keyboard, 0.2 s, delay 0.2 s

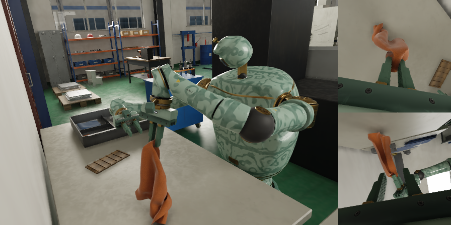R -171 376 872, 50 28 -82, 86 0 52, 36. L -69 323 657, -22 97 -7, -83 -15 54, 14. Base. Camera 570, -2 32 95, 100 7 0

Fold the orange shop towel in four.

R> d5 f3 s3 k1 l1 L> d5 r24 w5 q4 j2 x5
